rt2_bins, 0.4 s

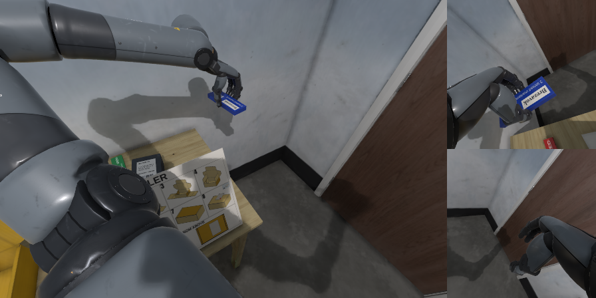R 545 -244 352, 8 3 -100, 97 25 9, 57, tips 17 10 123, 27 83 124, 6 84 125, -16 83 121. L 508 409 358, 0 0 -100, -99 13 0, 43, tips 16 -15 123, 26 -74 125, 6 -75 124, -15 -76 121. Base. Head 43 46. Camera 110 54 673, 51 48 -72, 68 -73 0

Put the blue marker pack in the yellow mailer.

0 128 128 128 128 128 128 105 128 128 128 128 128 128 128 128 128 128 128 128 128 129 128 128 128 128 180 128 128 128 128 128 128 128 128 128 128 128 128 128 128 145 128 128
